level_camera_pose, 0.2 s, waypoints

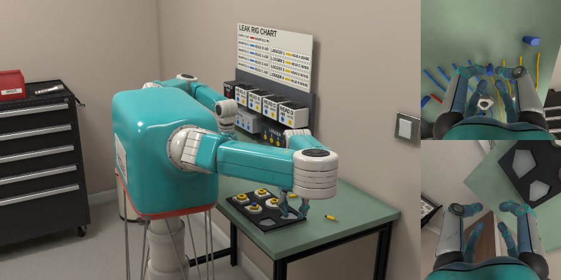R 227 652 1157, 0 100 0, 86 0 51, 41, tips 0 -28 123, 28 0 123, 0 27 123, -27 0 123. L 50 703 1653, 0 100 0, -51 0 -86, 24, tips 0 19 123, 19 0 123, 0 -19 123, -19 0 123. Base. Camera 752, -1 35 94, 100 2 0
R557663539500600500586500551041t500500500i500500500m500500500r500500500 L513676663500600500449500414024t500500500i500500500m500500500r500500500 B500500500

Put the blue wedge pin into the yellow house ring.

L513678663500600500445500416015t500495500i496500500m500505500r504500500
